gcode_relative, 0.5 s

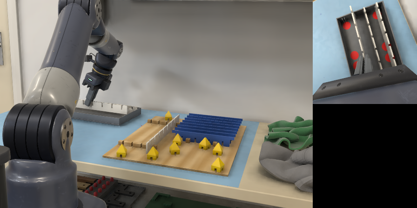R 644 216 853, 3 42 -91, 100 -8 0, 3. Base. Camera -534 -448 1171, 92 31 -23, 33 -94 2

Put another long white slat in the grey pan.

G91 G1 X-0.5 Y-0.2 Z-7.1 A0.0 B0.0 C0.0 S0.2
